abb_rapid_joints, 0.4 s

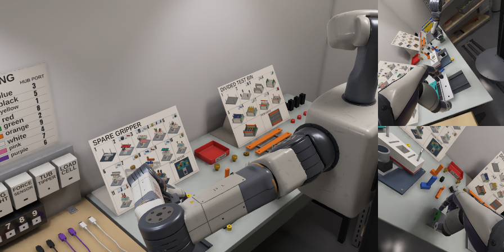R joints -6 44 -40 126 -3 -68 58, 371 -197 47, 0 -1 -100, 100 0 0, 18, tips 15 23 124, 15 69 125, 6 44 72, -10 40 64, -21 39 57. L joints 48 76 -69 108 110 -56 -68, 415 296 169, 0 0 -100, -9 100 0, 65, tips 15 -7 125, 24 -87 126, 7 -86 126, -10 -40 66, -21 -39 59. Torso joints 816. Base. Camera -325 947 1059, 63 -60 -50, -69 -72 0
T_ROB_R: MoveAbsJ [-6.2,44.1,-39.7,125.6,-3.2,-67.7,57.6], vmax, fine, tool0;
T_ROB_R: g_MoveTo 18.1;
T_ROB_R: Set_thumb [15.2,23.0,124.0];
T_ROB_R: Set_index [15.3,68.7,125.0];
T_ROB_R: Set_middle [6.3,43.6,71.7];
T_ROB_R: Set_ring [-9.8,40.2,63.7];
T_ROB_R: Set_little [-20.9,39.3,57.3];
T_ROB_L: MoveAbsJ [48.2,75.5,-68.7,107.7,109.7,-55.9,-68.0], vmax, fine, tool0;
T_ROB_L: g_MoveTo 64.5;
T_ROB_L: Set_thumb [15.4,-6.9,124.6];
T_ROB_L: Set_index [24.1,-86.6,125.5];
T_ROB_L: Set_middle [6.6,-86.2,125.7];
T_ROB_L: Set_ring [-9.7,-40.4,65.8];
T_ROB_L: Set_little [-21.4,-38.9,59.3];
Set_torso [816.5];
Set_base [0.0,0.0,0.0];

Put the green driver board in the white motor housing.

T_ROB_R: MoveAbsJ [-5.7,44.8,-39.0,128.2,-1.8,-70.1,57.1], vmax, fine, tool0;
T_ROB_R: g_MoveTo 2.8;
T_ROB_R: Set_thumb [16.1,41.1,120.0];
T_ROB_R: Set_index [17.1,51.9,120.3];
T_ROB_R: Set_middle [6.3,43.6,66.8];
T_ROB_R: Set_ring [-9.7,40.1,58.9];
T_ROB_R: Set_little [-20.0,39.3,54.5];
T_ROB_L: g_MoveTo 64.2;
T_ROB_L: Set_thumb [15.2,-6.5,124.6];
T_ROB_L: Set_index [24.1,-86.4,125.5];
T_ROB_L: Set_middle [6.6,-86.6,125.7];
T_ROB_L: Set_ring [-9.7,-40.5,65.7];
T_ROB_L: Set_little [-21.2,-39.0,58.5];
